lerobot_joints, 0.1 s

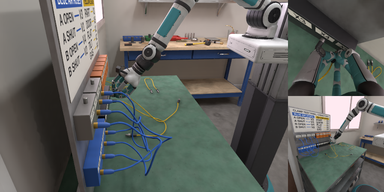R joints -18 57 89 50 -11 68, 776 197 131, 66 7 -75, -13 -97 -20, 6, tips 0 -10 141, 6 -3 139, 4 7 140, -4 13 143, -11 -9 143. Torso joints 850. Base. Camera 638 1001 520, 1 -90 -45, -100 -1 1
{"j1.pos": -18.0, "j2.pos": 57.4, "j3.pos": 88.5, "j4.pos": 49.9, "j5.pos": -10.7, "j6.pos": 67.7, "grip.pos": 3, "thumb_x.pos": 0.0, "thumb_y.pos": -10.3, "thumb_z.pos": 140.9, "index_x.pos": 6.3, "index_y.pos": -2.5, "index_z.pos": 139.4, "middle_x.pos": 3.9, "middle_y.pos": 7.1, "middle_z.pos": 140.1, "ring_x.pos": -4.4, "ring_y.pos": 13.2, "ring_z.pos": 142.6, "little_x.pos": -10.8, "little_y.pos": -9.0, "little_z.pos": 142.6, "t1.pos": 849.5, "forward.pos": 0.0, "left.pos": 0.0, "turn_left.pos": 0.0}

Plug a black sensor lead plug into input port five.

{"j1.pos": -17.9, "j2.pos": 57.7, "j3.pos": 87.9, "j4.pos": 50.7, "j5.pos": -10.4, "j6.pos": 66.8, "grip.pos": 3, "thumb_x.pos": 0.0, "thumb_y.pos": 3.2, "thumb_z.pos": 131.2, "index_x.pos": -13.0, "index_y.pos": 4.3, "index_z.pos": 123.1, "middle_x.pos": -8.7, "middle_y.pos": -11.0, "middle_z.pos": 122.3, "ring_x.pos": 8.3, "ring_y.pos": -11.0, "ring_z.pos": 122.1, "little_x.pos": 13.0, "little_y.pos": 5.8, "little_z.pos": 121.4, "t1.pos": 849.5, "forward.pos": 0.1, "left.pos": 0.0, "turn_left.pos": 0.0}
